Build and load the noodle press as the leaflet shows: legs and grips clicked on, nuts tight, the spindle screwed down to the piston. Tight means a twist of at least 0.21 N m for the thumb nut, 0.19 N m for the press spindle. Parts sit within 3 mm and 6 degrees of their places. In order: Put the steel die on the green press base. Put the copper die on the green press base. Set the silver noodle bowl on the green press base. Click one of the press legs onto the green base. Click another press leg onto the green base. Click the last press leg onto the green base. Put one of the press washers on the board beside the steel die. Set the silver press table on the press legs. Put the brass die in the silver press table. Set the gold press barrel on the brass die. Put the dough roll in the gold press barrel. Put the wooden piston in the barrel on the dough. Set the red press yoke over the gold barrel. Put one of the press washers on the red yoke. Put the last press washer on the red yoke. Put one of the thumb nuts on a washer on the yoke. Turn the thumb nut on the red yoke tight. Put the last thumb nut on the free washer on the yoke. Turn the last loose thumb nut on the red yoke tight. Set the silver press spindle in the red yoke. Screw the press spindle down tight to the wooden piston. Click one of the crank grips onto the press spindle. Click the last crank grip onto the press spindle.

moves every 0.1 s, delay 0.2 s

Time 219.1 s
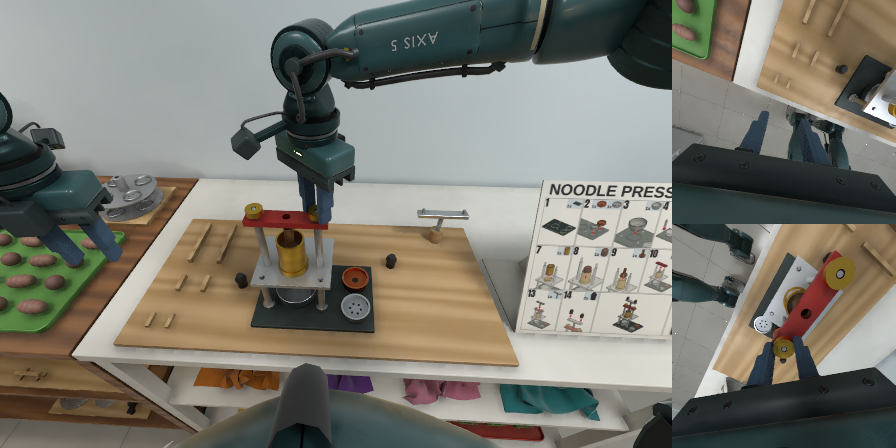C544 R495569333499600501432499573027e565501307 L416574313500600500599500513042e373524252

R500500500500519500500
R500500500500508500500
hold
hold
R500500500500522500500
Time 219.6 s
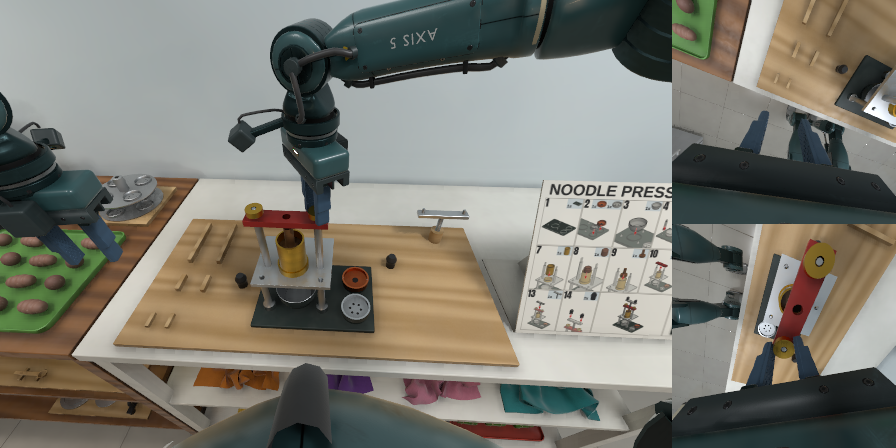C544 R495569332499600501451499587027e564499307 L416574313500600500599500513042e373524252

R501500500500540500500
R500500500500530500500
R500500500500511500500
hold
hold
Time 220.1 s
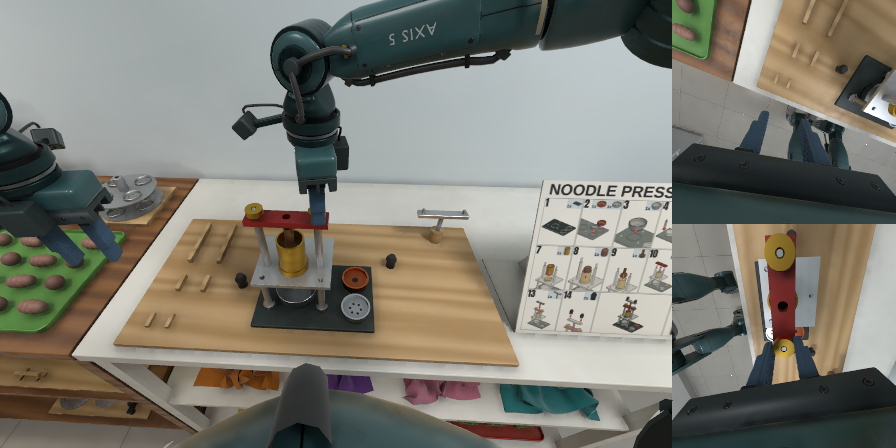C544 R495569333499600501487499599027e563497305 L416574313500600500599500513042e373524252

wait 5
R500500500500501500515
R500500500500501500511
R500500500500500500500
hold
hold
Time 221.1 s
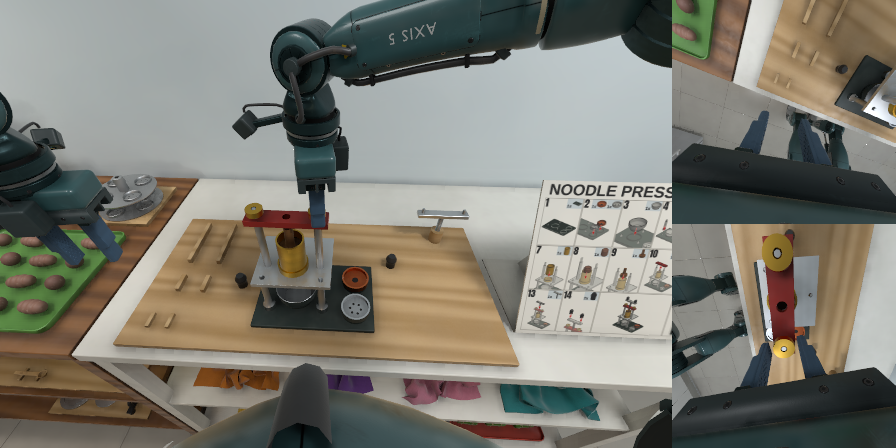C544 R495569333499600501488499599038e563497305 L416574313500600500599500513042e373524252

hold
R502483501
R506468504
R520473512500501500500
R533491520500503500505
R540508525500503500500
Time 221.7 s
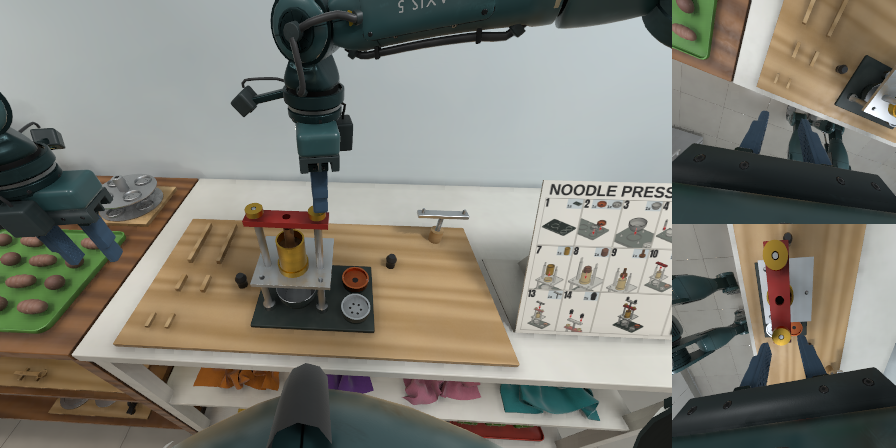C544 R499560335499600501488499599038e567494304 L416574313500600500599500513042e373524253

R540519525500503500500
R539524524500503500497
R539524524500502500500
R539524525500502500500
R539524525500503500500e517513500
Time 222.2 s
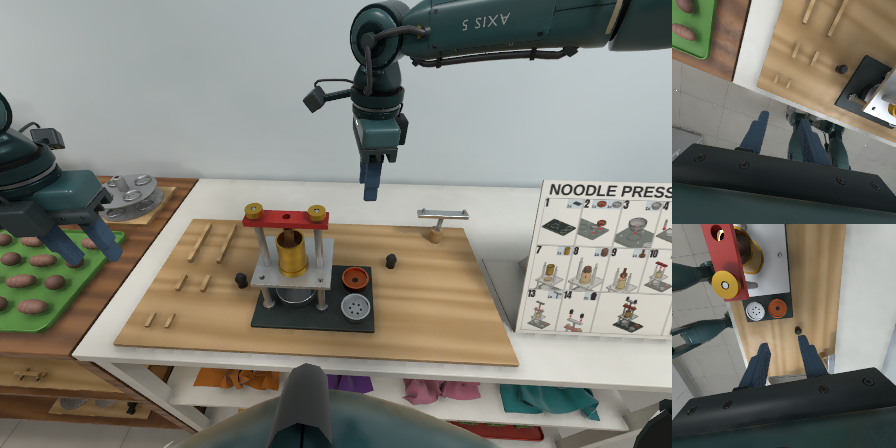C544 R518567347499600501493499600040e578499304 L416574313500600500599500513042e373524252

R539524524500503500500
R539524524500503499500
R540524524500503499500
R540524524501502500500
R539524524501502500500
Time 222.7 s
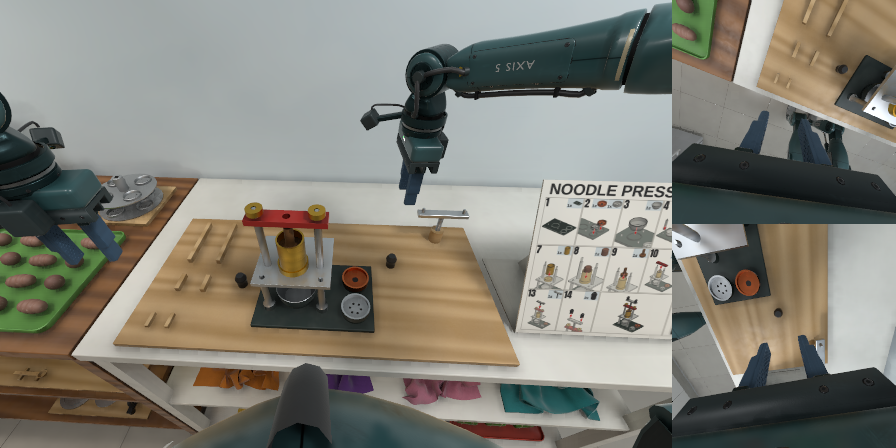C544 R539580360499600501498499600040e587507305 L416574313500600500599500513042e373524252

R538524524501503500500
R539524525500503500500e506526505
R537524523500502500500e504527505
R528523517500502500500
R517520511
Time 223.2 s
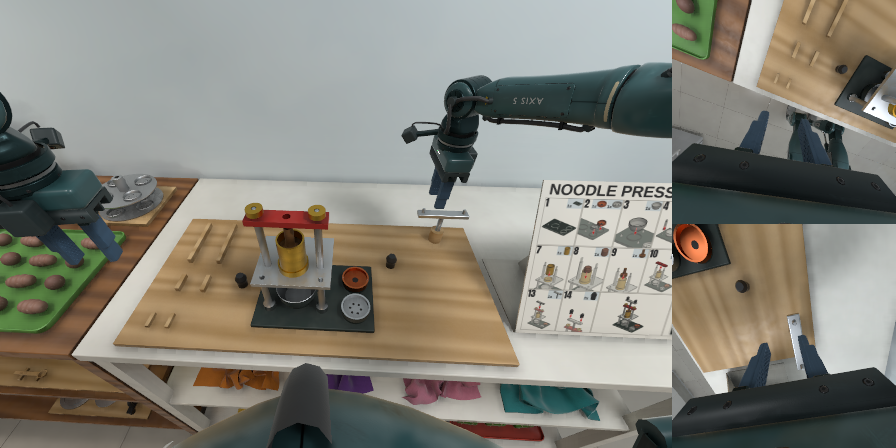C544 R563595374499600501503499600040e592522307 L416574313500600500599500513042e373524252

R507512505
hold
R500500500
hold
R500501500
R501508499
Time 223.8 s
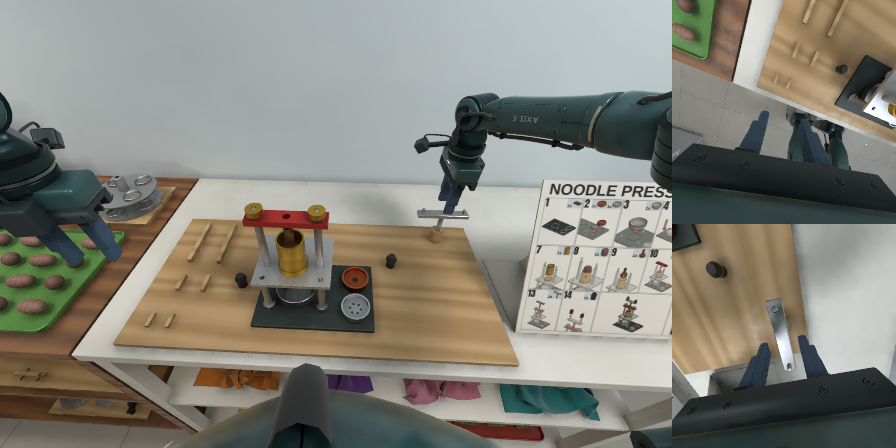C544 R567600377499600501504499600040e592526309 L416574313500600500599500513042e373524252

R501516498500501500500
R501518499
R500516500
R500510500
hold
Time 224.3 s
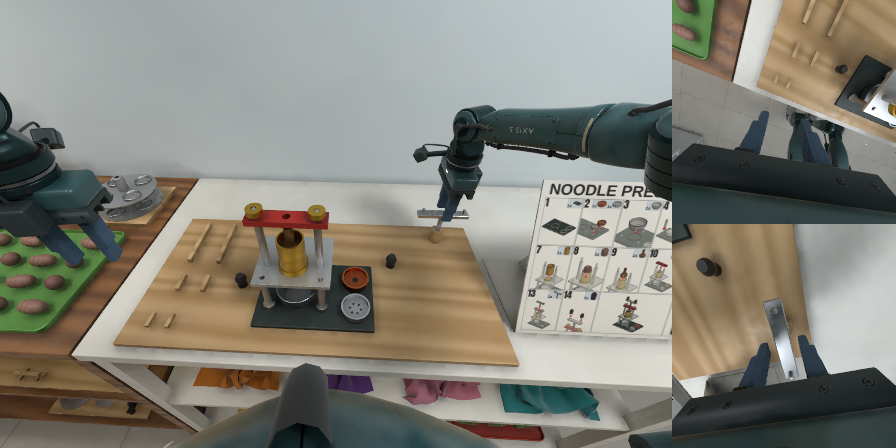C544 R568607377499600501505499600040e591530309 L416574313500600500599500513042e373524252

hold
R500500499500500500474
hold
hold
hold
hold
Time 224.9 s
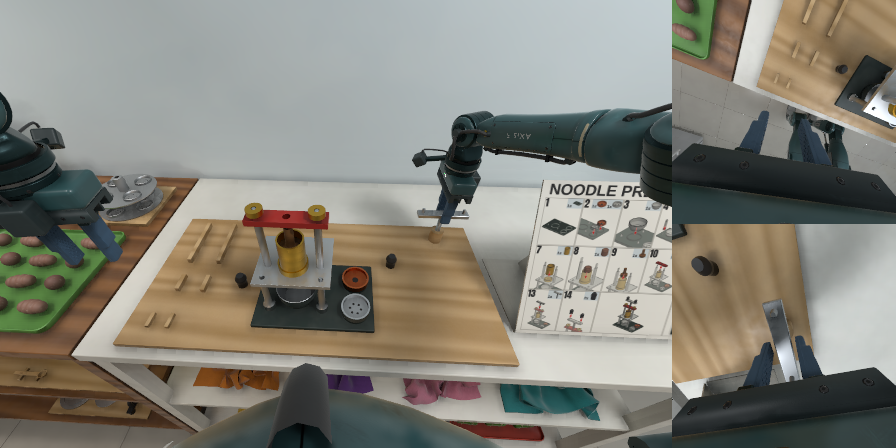C544 R568608377499600501505499600023e592530309 L416574313500600500599500513042e373524252

hold
R500498500
R500488500
R500477501
R500472501
R500475500
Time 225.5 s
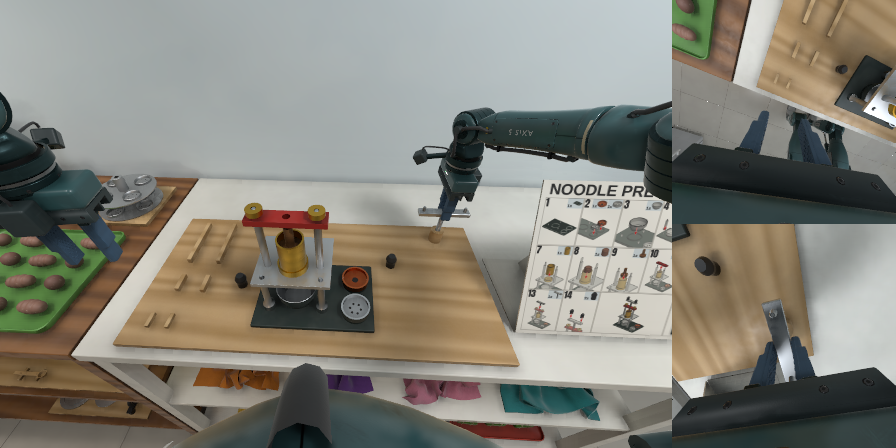C544 R568603377499600501505499600022e592528308 L416574313500600500599500513042e373524252

R500484500
hold
hold
hold
hold
hold
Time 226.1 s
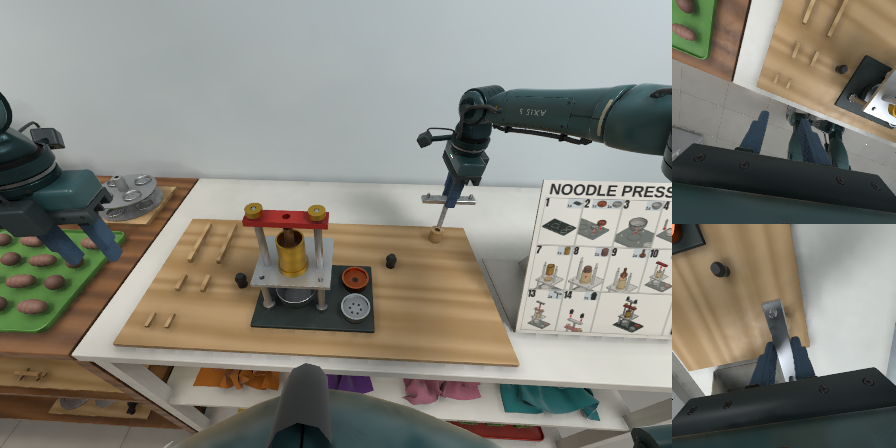C544 R568597377499600501505499600022e593525308 L416574313500600500599500513042e373524252

R499499500
hold
R499499500
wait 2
R488491494500486500500
R474482488500472500500
R466476485500465500500
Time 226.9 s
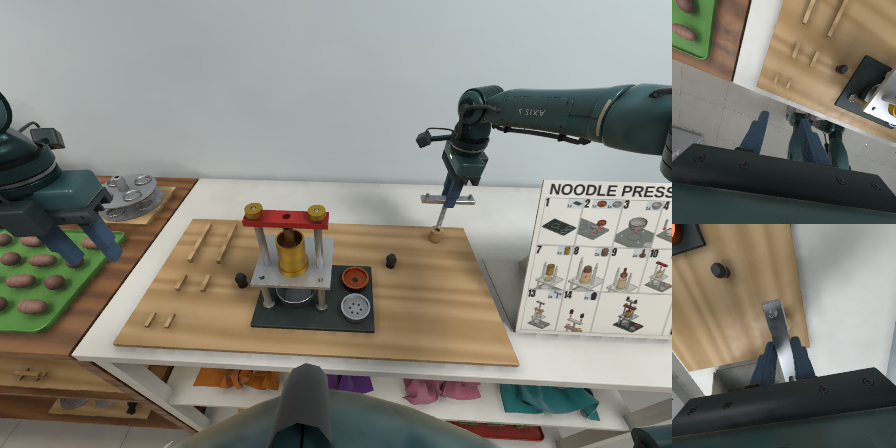C544 R567597376499600501503499600022e593524307 L416574313500600500599500513042e373524252

R463476484500462500500
R462475483500460500500
R463475483499459500500
R463474483499460500500e488486501
R462475483500460500500e486486502
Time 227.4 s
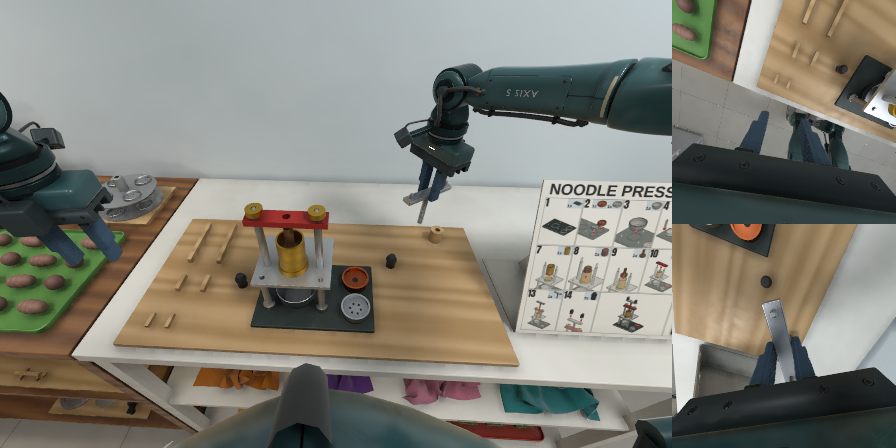C544 R548584368499600501438499579022e590517307 L416574313500600500599500513042e373524252

R462475483500460500500e485488502
R462475483499459500500e483490503
R462475483499459500500e482490502
R462475483500460501500
R462475483500460501500
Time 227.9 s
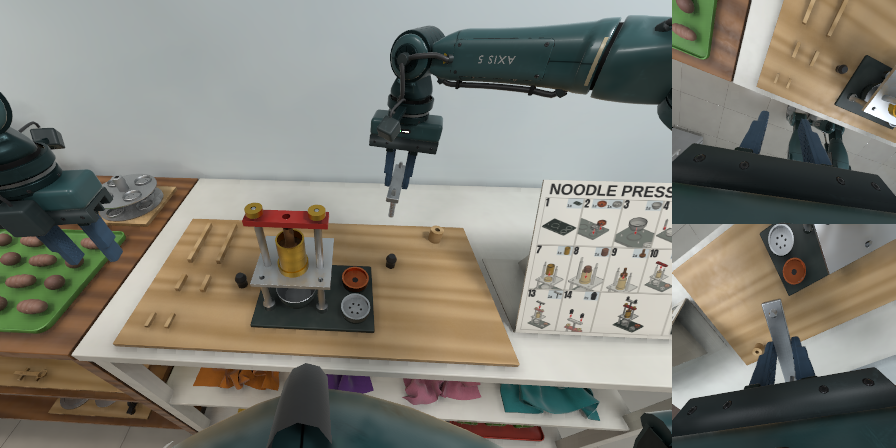C544 R530572360500600500402500522022e583512308 L416574313500600500599500513042e373524252

R463475484500460500500
R463475484500460500500
R462475484500460500500
R462475483500459501500
R462475483500459501500
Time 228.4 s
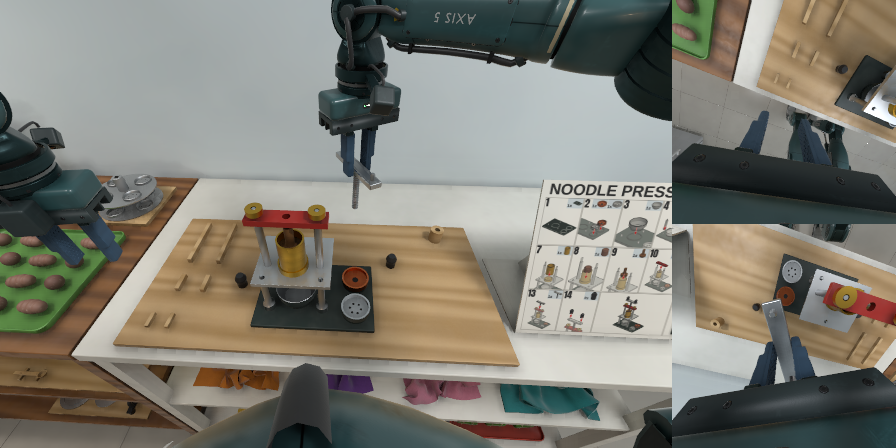C544 R507558350500600500418501442022e568507310 L416574313500600500599500513042e373524252

R462475483500460500500
R463477481500461500500
R469484473500467501500e479491495
R477492465500475501500
R487502466500487500500
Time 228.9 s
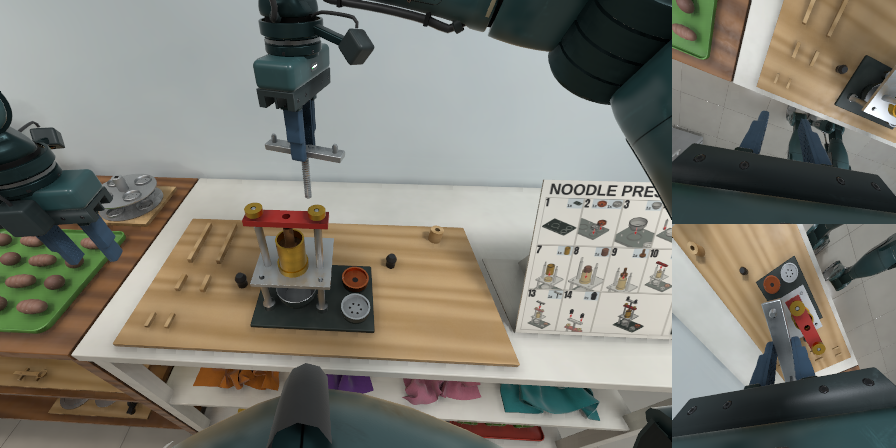C544 R487545340500600501479501402022e554503308 L416574313500600500599500513042e373524252

R495507473500496500500
R500506485
R501502495
hold
hold
